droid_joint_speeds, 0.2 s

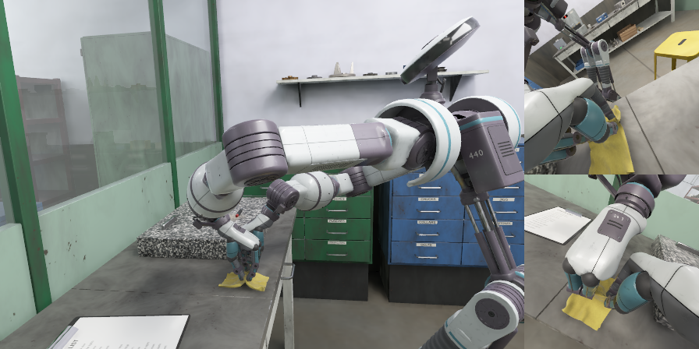R joints 87 -14 -90 91 39 -68 63, 416 501 885, -18 12 -98, 67 74 -3, 0, tips 23 46 154, 26 65 155, 9 56 79. L joints 43 95 -45 108 119 -86 -124, 368 548 885, -4 2 -100, 68 74 -1, 0, tips 22 -48 151, 25 -70 153, 9 -56 78. Torso joints 472. Camera -533 1104 1401, 80 -56 -19, -58 -81 -4

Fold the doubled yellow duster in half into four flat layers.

[0.01, 0.02, 0.01, 0.05, 0.00, -0.03, 0.01, 1.00, 0.000, 0.000, 0.000, 0.000, 0.000, 0.000, 0.000, 0.000, 0.000, 0.00, 0.03, 0.00, 0.04, 0.01, 0.02, 0.02, 1.00, 0.000, 0.000, 0.000, 0.000, 0.000, 0.000, 0.000, 0.000, 0.000, 0.000]
